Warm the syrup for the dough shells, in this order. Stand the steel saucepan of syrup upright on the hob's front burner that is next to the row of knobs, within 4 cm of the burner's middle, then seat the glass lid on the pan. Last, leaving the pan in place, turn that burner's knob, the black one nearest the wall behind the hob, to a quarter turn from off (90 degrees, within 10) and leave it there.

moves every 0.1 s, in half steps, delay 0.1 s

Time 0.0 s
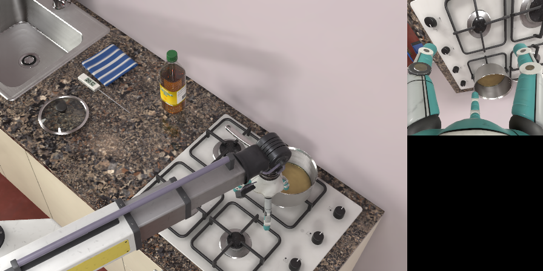C554 R544863457500600500494500600142t500418647i571541647m429541647e522801444

hold
R499500508496496498500t500504500i497498500m503498500
R500500522492492495500t500507500i494496500m506497500
R498498542485486493500t500510500i492495500m508495500
R497496558479482490500t500510500i491495500m509495500
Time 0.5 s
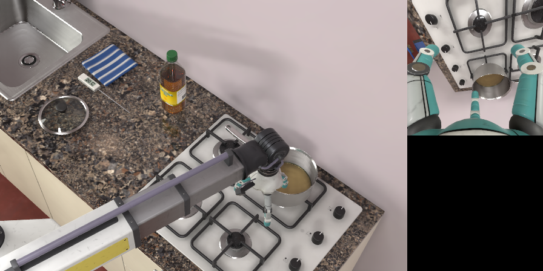C554 R544863461503600494488506599133t500425647i565537647m435537647e521801451

R498494566477478488500t500509500i491495500m509495500
R498490568475476488500t500507500i491495500m509495500
R498486566475476488500t500505500i491495500m509495500
R498484568475476486500t500505500i491495500m509495500
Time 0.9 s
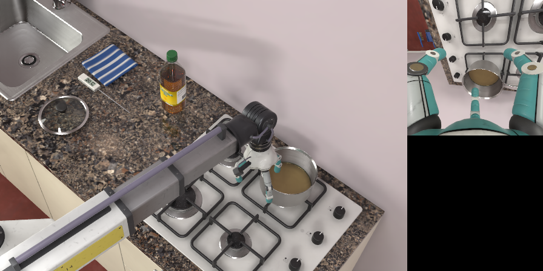C554 R544860474514596478473525593110t500436647i554531647m446531647e516801472

R496482568475476486500t500506500i491495500m509495500
R496480566475476486500t500507500i491495500m509495500
R498476566475478488500t500508500i490495500m510494500
R498474566475478488500t500508500i490494500m510494500
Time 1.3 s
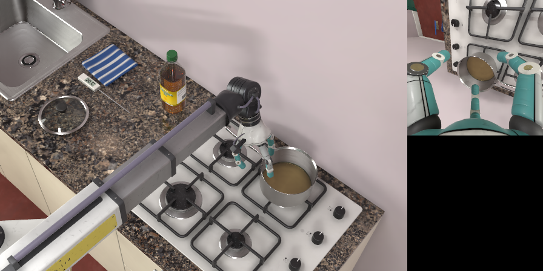C554 R544856488529589465462544581088t500443647i543525647m457525647e509801492

R498472566475476488500t500508500i490494500m510494500
R496470566475476486500t500508500i490494500m510494500
R496466566475476486500t500508500i490494500m510494500
R496464566475476488500t500509500i495497500m505497500
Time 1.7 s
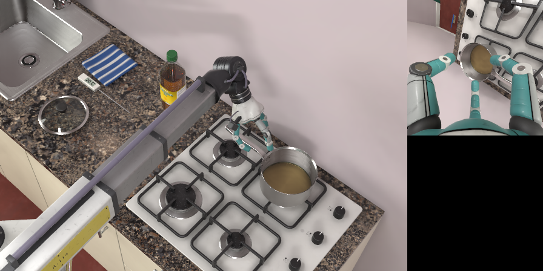C554 R543849502544578456454562564064t500453647i532518647m468518647e501801510

R498464566475476488500t500510500i496498500m504498500
R498462566475476486500t500511500
R497464558479480488500t500504499i494497498m506497498
R498472544483484490500t500509497i486492495m514492495
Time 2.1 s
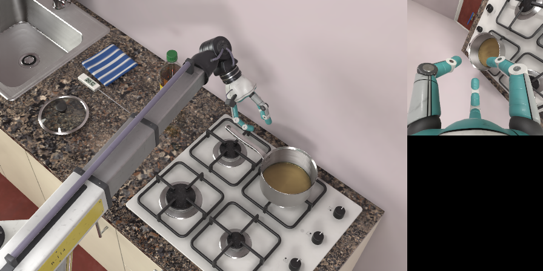C554 R543842515558565451452576544049t500465647i527516647m473516647e494801525

R500482526490490495500t500503500i501500500m499500500
R499492510496496498500t500505499i498498499m502498499
Rt500499501i508504502m492504502
hold
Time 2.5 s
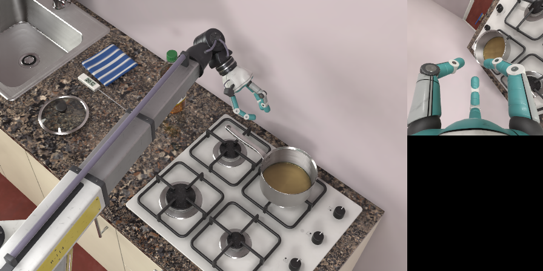C554 R543839519562562451452579538040t500469646i523513645m477513645e492801528

hold
R500502498
R500512498e500514500
R500526500e500528500
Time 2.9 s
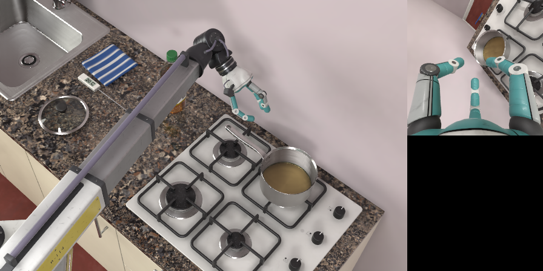C554 R543840519561562451451579538048t500468646i528516646m472516646e492802528

R500542500e502540500
R500552500e502544498
R500556500e504546498
R500554500e504546498
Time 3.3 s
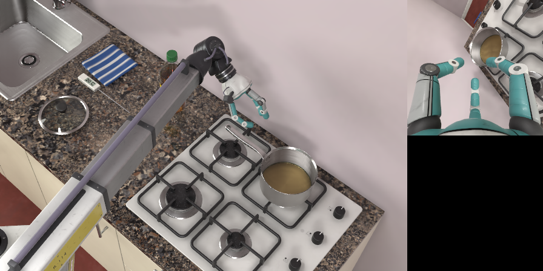C554 R543850519561563452451578539048t500468646i528516646m472516646e492811528

R500554500e502546498
R500552500e502546500
R500552500e502546500
R500552500e502546500
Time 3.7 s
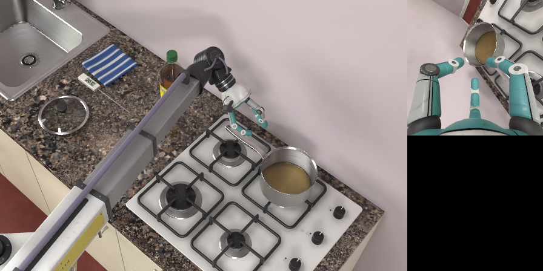C554 R543860519561563452451578539048t500468646i528516646m472516646e492821528

R500552500e502546500
R500550498e500546500
R500552498e502546500
R500552500e502546500
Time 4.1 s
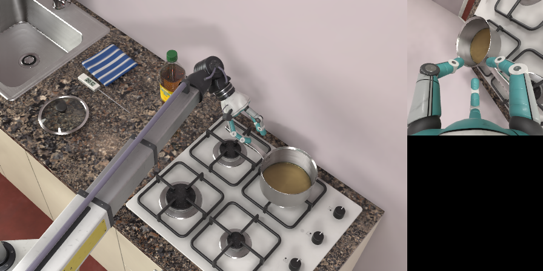C554 R543870519561563452451578539048t500468646i528516646m472516646e492831527

R500546500e500546502
R500534500e496542504
R500520500e498526504
hold
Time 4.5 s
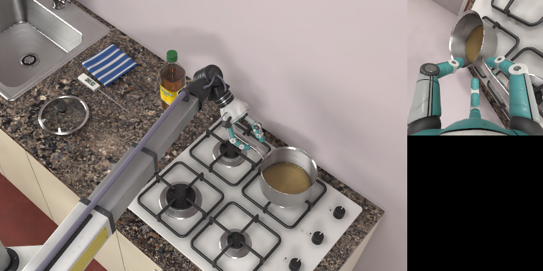C554 R543877519562562451452579538048t500468646i528516646m472516646e492839528

hold
hold
hold
R503500506500506500500
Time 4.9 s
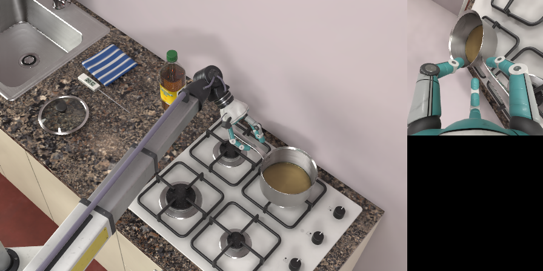C554 R543877519562562451452579538048t500468646i528516646m472516646e492839528

R507498511500510500500
R507500511500508500500
hold
hold
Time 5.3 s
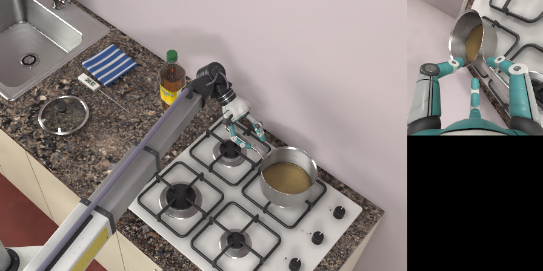C554 R544877521559562448454579541048t500468646i528516646m472516646e494839531

hold
hold
R500508500e500510500
R500526500e500526500
R500544500e502540500
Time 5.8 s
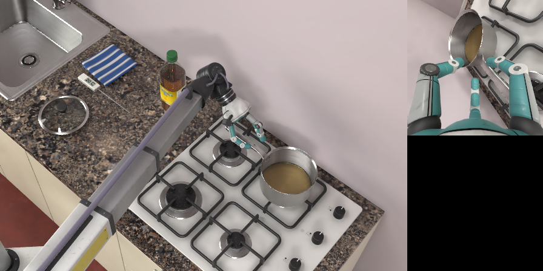C554 R544879520559562448454579541048t500468646i528516646m472516646e494841531

R500554500e502546498
R500554498e502546498
R500548498e502546500
R500536500e500540502
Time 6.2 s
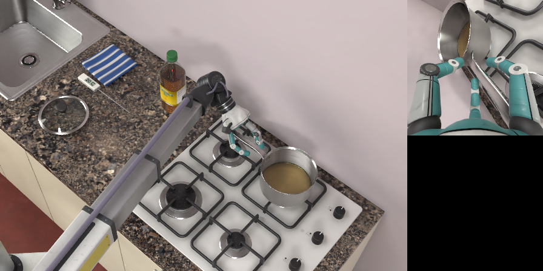C554 R544890520559562448453578541048t500468646i528516646m472516646e494852531

Re500520504
R500502500
hold
hold
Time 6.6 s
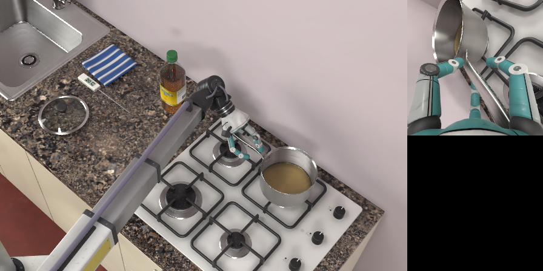C554 R544892520559562448453578541048t500468646i528516646m472516646e494854531

hold
Rt500503500i497499500m503499500
Rt500504500i496498500m504498500
Rt500504500
Rt500504500i496498500m504498500
Rt500504500i496498500m504498500
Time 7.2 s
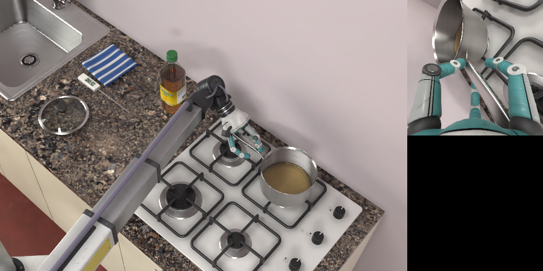C554 R544892520559562448454579541040t500472646i524514646m476514646e494854531

Rt500499500m504498500
Rt500499500i496498500m504498500
Ri496498500m504498500
Ri496498500m504498500
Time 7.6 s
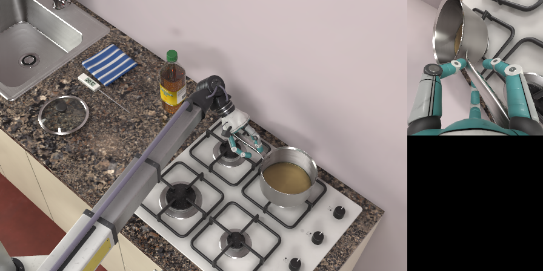C554 R544892520559562448454579541034t500472647i520512646m480512646e494854531

Ri496498500m504498500
Ri496498500m504498500
Ri496498500m504498500
Ri496497500m504497500
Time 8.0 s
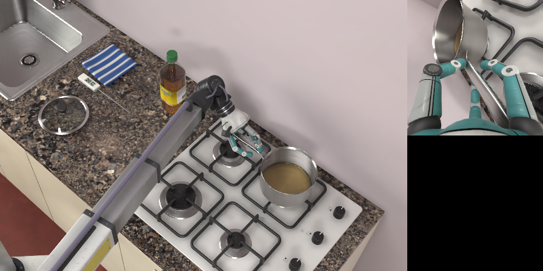C554 R544892520559562448454579541027t500472647i516510646m484509646e494854531

Ri496497500m504497500
Ri496497500m504497500
Ri496498500m504498500
Ri496498500m504498500
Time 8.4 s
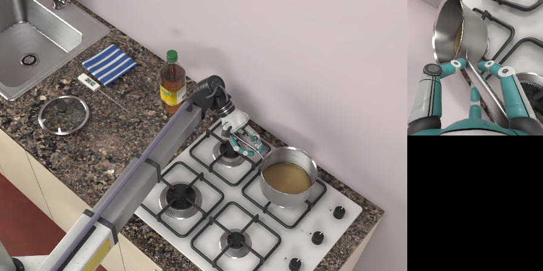C554 R544892520559562448454579541020t500472647i511506647m489506647e494854531

Ri496498500m504498500
Ri496497500m504497500
Ri496497500m504497500
Rt500501500i499499499m501499499
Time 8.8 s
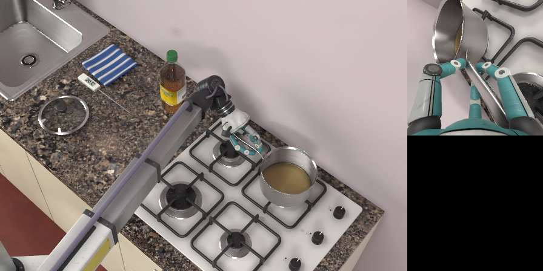C554 R544892520559562448454579541013t500472647i507504647m493503647e494854531

Rt500508498i491495494m509495494
Rt500517494i480490486m520490486
Rt500525488i472485476m528485476
Rt500525488i471485475m529485475
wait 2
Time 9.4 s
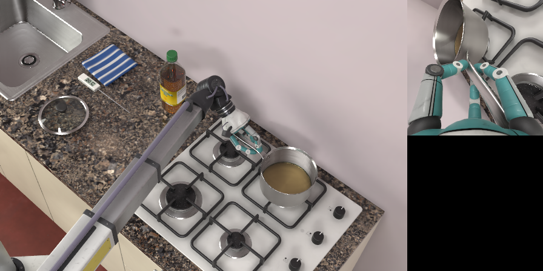C554 R544892520559562448454579541006t500477645i505501645m495501645e494854531

hold
R498488502495500493500
R498472502489500487500
R498464502485500485500t500520489
R498460498484500482500t500515492m529481473
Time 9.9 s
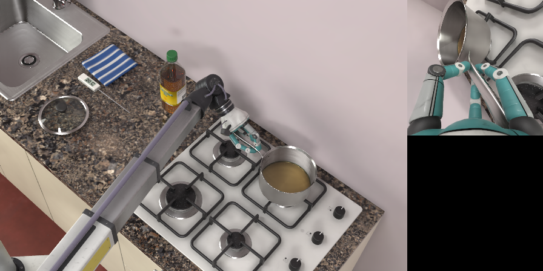C554 R544889521562557446457582537005t500484643i505505646m495506647e492854533

R498464498
hold
hold
hold
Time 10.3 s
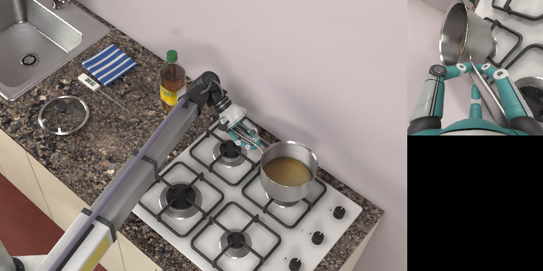C554 R544885521565551443461586533005t500484643i505506646m495506647e491854534

hold
hold
R489488487
R476488474
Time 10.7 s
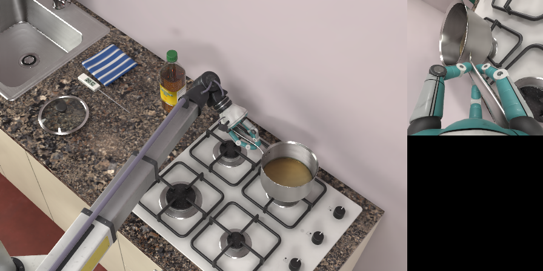C554 R544885520565551443461586534005t500484643i505506646m495506647e491854533

R462486456
R453486447
R444488436495500493500
R437488428
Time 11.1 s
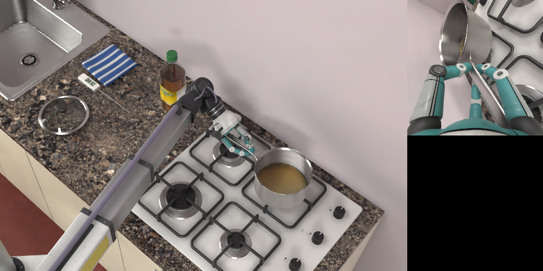C554 R536885511565551443462586533005t500484643i505506646m495506647e482854523

R433488423495502493500
R433488423495502493500
R435490426
R435490426
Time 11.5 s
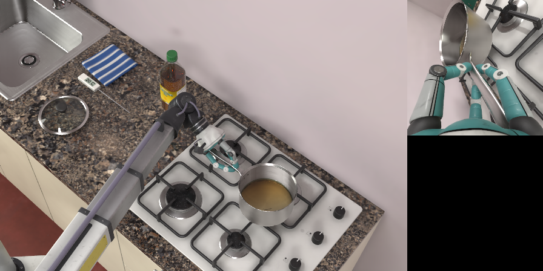C554 R523885495565549442463587532005t500484643i505505646m495506647e468855507

R433488423
R433488425
R440494432498500498500
R449502441500500500500
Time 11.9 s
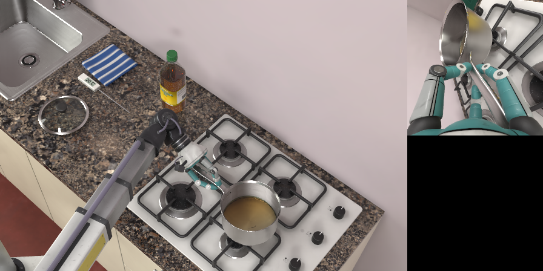C554 R509885480565549443463587533005t500484643i505505646m495506647e456855491

R469508463502500504500e478496458
R487512487503500506500e498494478
R500512500505500507500t500515492i470480473m530480472e509494491
R500510500504500504500e509496493
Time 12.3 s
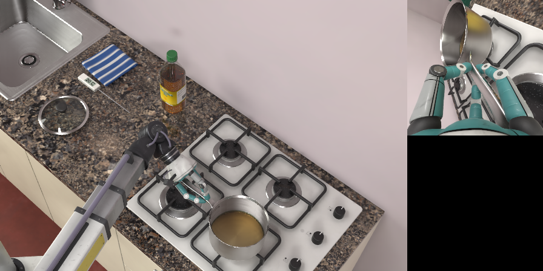C554 R503889473562556445457583537005t500484643i505505646m495506647e454855484

R498504498502500502500e505496494
R498504500502500500500e505496494
Re504496496
R500502500500500500500
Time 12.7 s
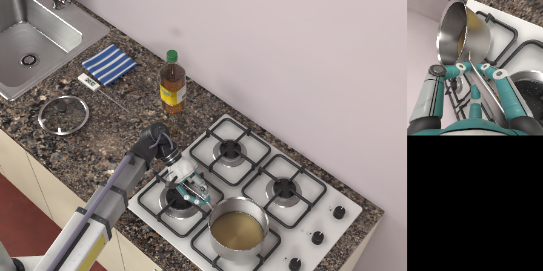C554 R503891473561559447456581539004t500483643i504505646m495505647e454855484

hold
hold
R498496500496500496500
hold
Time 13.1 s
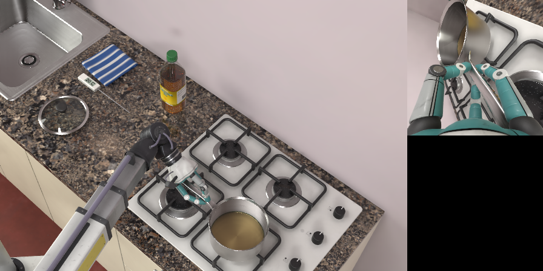C554 R503891473561558446456581538004t500483643i504505646m495505647e454855484

hold
hold
hold
R500496500496500496500
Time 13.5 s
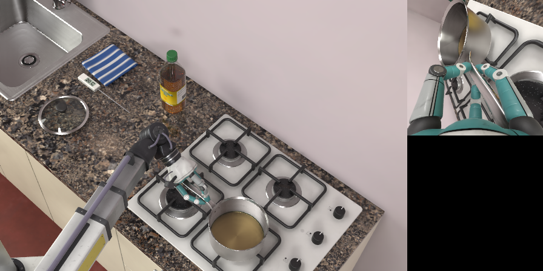C554 R503891473562557446457582538004t500484643i504505647m495505647e454856484

Ri472481473
Rm529480473
Ri473481473
Rm528481473
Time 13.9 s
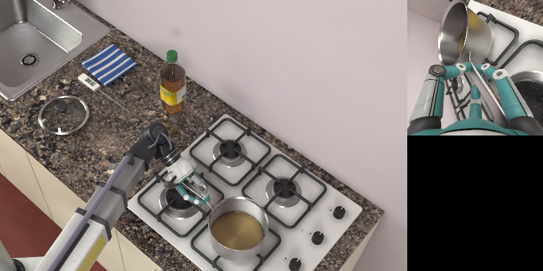C554 R503891473562556446458583537004t500484643i504505647m494505647e453856485

R500498498502500502500t500510495i484487485m517487485
Rt500502499i500498498m500498498
Rt500501500i505501501m496501501
Rt500499500m495500500
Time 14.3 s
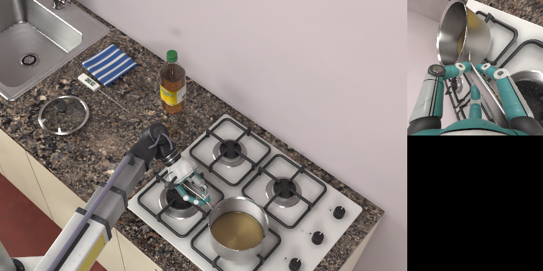C554 R503891473561558446457582538008t500483643i507506647m493506647e454855484

R500498500i504500500m496500500
Rt500499500
Rt500496500i502502499m498501499
Rt500488502i507504500m493504500
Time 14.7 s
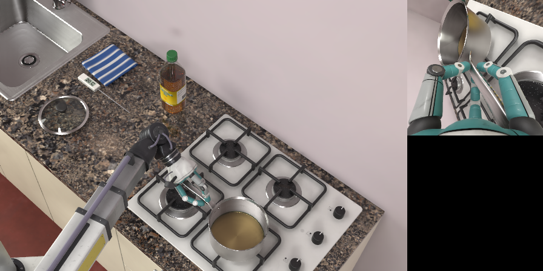C554 R503891473562557446457582538014t500481643i510507647m488507647e454855484

Rt500484503i513507500m486508499
Rt500484503i517508500m484509500
Ri512506500m489506500
Rt500496500
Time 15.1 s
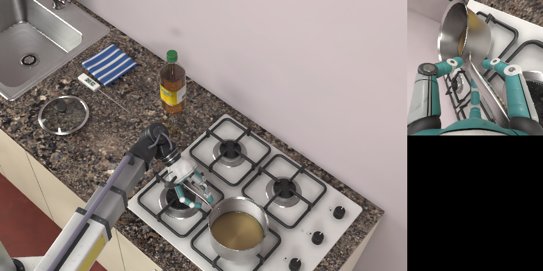C554 R503891473562557446457582538048t500463646i525514646m474515646e454855484

Rt500501500m498500500
hold
Rt500502500m501500500
Rt500502500m501500500
Rt500503500
Rt500503500
R500496500t500503500i499500500
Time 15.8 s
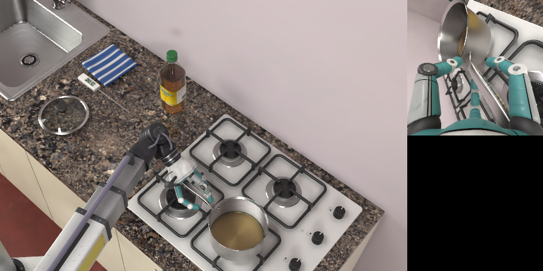C554 R503891473562557446457582538048t500466646i527515647m473516646e454855484

R500486500t500503500e500488502
R500470500e500472502
R500454500e498460502
R500444500e498454504
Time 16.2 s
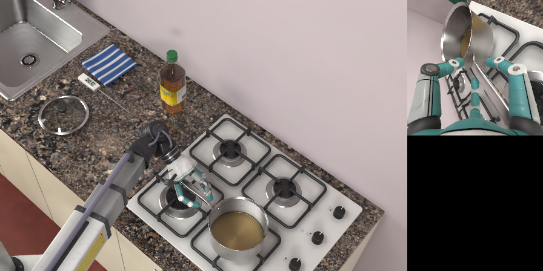C554 R503885473562557446457582538046t500469646i527515647m473516646e454850484

R500440500e496454504
R500444500e498454502
R500448500e500454500
R500458498e502454498
